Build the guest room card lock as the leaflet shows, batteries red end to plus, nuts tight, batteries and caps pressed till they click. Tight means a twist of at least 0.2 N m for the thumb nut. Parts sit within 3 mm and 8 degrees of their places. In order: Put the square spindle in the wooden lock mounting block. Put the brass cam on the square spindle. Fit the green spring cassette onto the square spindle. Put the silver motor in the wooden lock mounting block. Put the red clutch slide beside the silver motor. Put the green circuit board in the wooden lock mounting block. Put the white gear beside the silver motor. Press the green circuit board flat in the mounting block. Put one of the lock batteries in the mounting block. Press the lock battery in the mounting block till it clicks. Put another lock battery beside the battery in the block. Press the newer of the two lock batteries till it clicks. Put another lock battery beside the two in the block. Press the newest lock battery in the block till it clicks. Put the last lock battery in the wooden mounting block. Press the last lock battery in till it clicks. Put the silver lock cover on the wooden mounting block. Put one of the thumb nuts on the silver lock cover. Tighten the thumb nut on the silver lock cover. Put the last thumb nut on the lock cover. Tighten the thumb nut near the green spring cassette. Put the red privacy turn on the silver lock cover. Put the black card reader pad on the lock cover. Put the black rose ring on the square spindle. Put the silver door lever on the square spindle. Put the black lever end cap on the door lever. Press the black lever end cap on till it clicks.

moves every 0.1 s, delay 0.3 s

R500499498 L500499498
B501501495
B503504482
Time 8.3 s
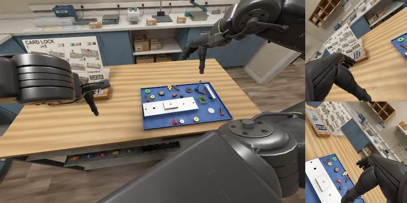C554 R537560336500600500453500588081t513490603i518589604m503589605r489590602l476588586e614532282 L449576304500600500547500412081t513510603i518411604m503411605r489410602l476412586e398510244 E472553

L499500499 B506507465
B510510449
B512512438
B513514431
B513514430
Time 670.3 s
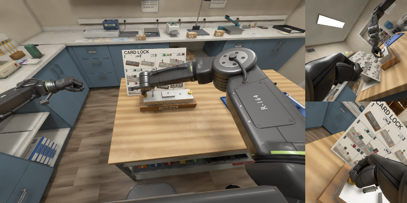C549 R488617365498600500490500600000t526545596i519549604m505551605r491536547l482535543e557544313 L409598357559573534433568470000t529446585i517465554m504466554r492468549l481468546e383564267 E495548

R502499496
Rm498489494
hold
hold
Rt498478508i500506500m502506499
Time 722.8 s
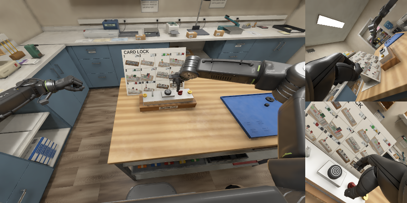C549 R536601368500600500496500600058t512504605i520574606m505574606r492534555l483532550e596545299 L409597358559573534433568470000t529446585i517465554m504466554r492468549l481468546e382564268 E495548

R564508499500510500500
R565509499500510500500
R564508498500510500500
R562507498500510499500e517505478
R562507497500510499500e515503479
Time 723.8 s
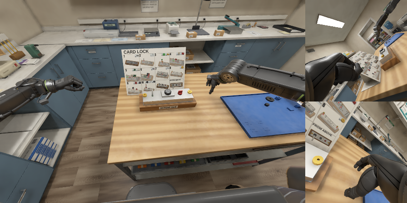C549 R586606367499600500522500598058t512504605i520574606m505574605r492534555l483532550e617549278 L409597358559573534433568470000t529446585i517465554m504466554r492468549l481468546e382564268 E495548

R554512501500507499500
R551513502500507500500
R550513502500507500500e499502502
R549512501500507500500
R548512500501507499500
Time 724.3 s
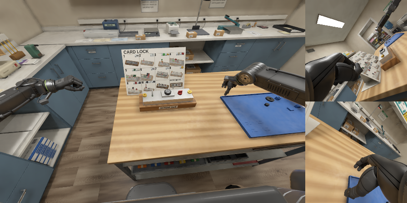C549 R611609368499600500533500594058t512504605i520574606m505574606r492534555l483532550e620552273 L409596358559573534433568470000t529446585i517465554m504466554r492468549l481468546e381564268 E495548

R548512500501507499500
R548511500501507499500
R547509499500506499500
R542509499500506499500
R536509498500505499500
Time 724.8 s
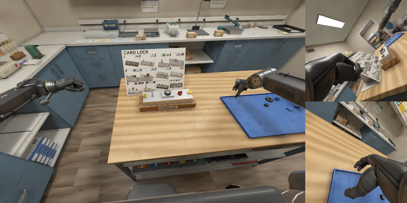C549 R629615368499600500541500591058t512504605i520574606m505574605r492534555l483532550e620554273 L409597358559573534433568470000t529446585i517465554m504466554r492468549l481468546e382564268 E495548

R528507499501504500500
R522505499501503500500
R515502499
R510501499500502499500
R505500499
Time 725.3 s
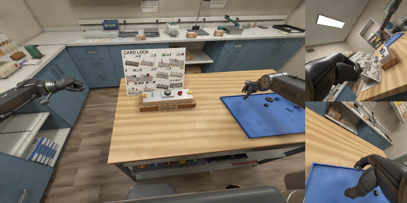C549 R646620368499600500548500588058t512504605i520574606m505574605r492534555l483532550e618557276 L409597358559573534433568470000t529446585i517465554m504466554r492468549l481468546e382564268 E495548

hold
hold
hold
hold
hold
R499499499
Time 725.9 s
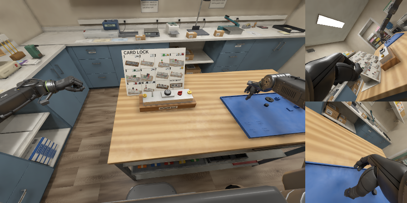C549 R650621368500600500550500587058t512504605i520574606m505574606r492534555l483532550e617558278 L409597358559573534433568470000t529446585i517465554m504466554r492468549l481468546e382564268 E495548

R498498499
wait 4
B500493500
B500482500
B501468500
B501456500
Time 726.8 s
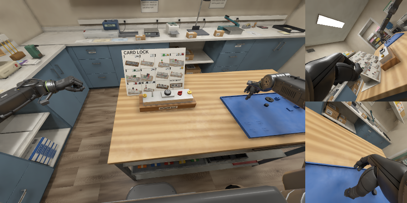C549 R649620368500600500550500587058t512504605i520574606m505574605r492534555l483532550e617558278 L409597358559573534433568470000t529446585i517465554m504466554r492468549l481468546e382564268 E495548

B501447500
B500441500
B501439500
B501440500
B501445500
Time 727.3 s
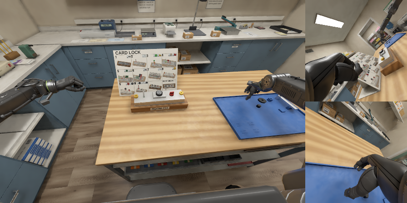C549 R650620368500600500550500586058t512504605i520574606m505574605r492534555l483532550e618558278 L410598358559573534433568470000t529446585i517465554m504466554r492468549l481468546e382564268 E495548

B500452500
B500462500
B500474500
hold
hold
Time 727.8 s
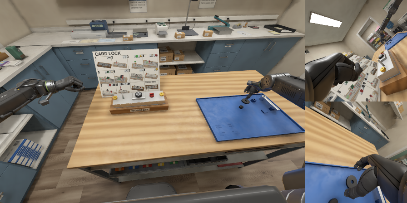C549 R649621368500600500550500587058t512504605i520574606m505574606r492534555l483532550e616558278 L408597358559573534433568470000t529446585i517465554m504466554r492468549l481468546e380564268 E495548

hold
hold
hold
hold
hold
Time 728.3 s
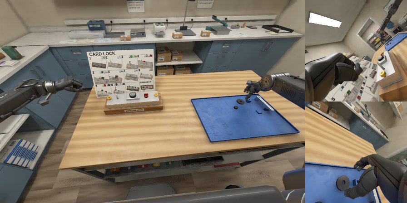C549 R649620369500600500550500587058t512504605i520574606m505574606r492534555l483532550e617558278 L408598358559573534433568470000t529446585i517465554m504466554r492468549l481468546e382565268 E495548

hold
hold
hold
hold
hold
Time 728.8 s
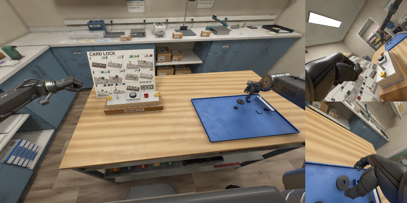C549 R649620368500600500550500587058t512504605i520574606m505574606r492534555l483532550e617558278 L409597358559573534433568470000t529446585i517465554m504466554r492468549l481468546e381564268 E495548

R501508499i500501500
R501517499i499500500
R502525499t500501500
R502527499500499500500
R501524499
